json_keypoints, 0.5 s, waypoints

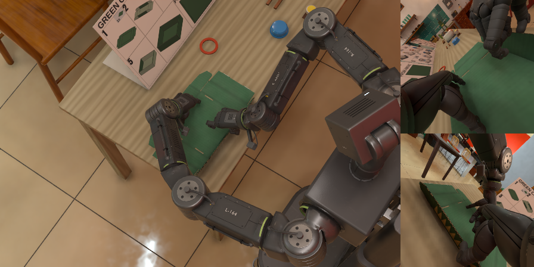R 460 1 38, 14 5 -99, 93 33 15, 27, tips 11 13 90, 13 69 91, 5 37 62, -8 34 55, -18 33 50. L 586 3 9, 1 0 -100, 0 100 0, 61, tips 12 11 103, 12 -90 103, 5 -37 63, -9 -34 56, -18 -33 50. Base. Camera 35 487 1709, 27 -25 -93, -81 -59 -8
{"right": {"points": [442.5, -5.4, 157.0, 438.0, -7.3, 34.9, 481.8, 8.4, 42.1], "thumb": [11.1, 13.0, 89.8], "index": [13.1, 68.5, 91.2], "middle": [5.3, 36.6, 62.4], "ring": [-8.4, 33.5, 55.4], "little": [-18.1, 32.7, 50.2]}, "left": {"points": [585.5, 3.1, 129.2, 586.0, 43.3, 9.0, 586.4, -37.8, 9.3], "thumb": [11.7, 10.6, 103.1], "index": [12.3, -89.6, 103.3], "middle": [5.3, -36.6, 62.9], "ring": [-8.6, -33.6, 55.6], "little": [-18.1, -33.1, 50.1]}, "base": [0.0, 0.0, 0.000]}

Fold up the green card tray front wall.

{"right": {"points": [485.5, -8.9, 148.2, 480.5, -9.9, 25.9, 525.0, 6.5, 33.4], "thumb": [10.5, 11.2, 89.7], "index": [12.9, 69.2, 91.3], "middle": [5.3, 36.6, 62.5], "ring": [-7.7, 33.6, 55.5], "little": [-17.4, 32.7, 50.2]}, "left": {"points": [586.8, 2.5, 116.8, 586.1, 35.2, -3.3, 586.6, -30.7, -3.1], "thumb": [15.0, -13.3, 107.8], "index": [14.3, -75.6, 106.5], "middle": [5.5, -36.4, 62.7], "ring": [-8.6, -33.6, 55.5], "little": [-17.7, -32.7, 50.5]}, "base": [0.1, -0.3, 0.001]}
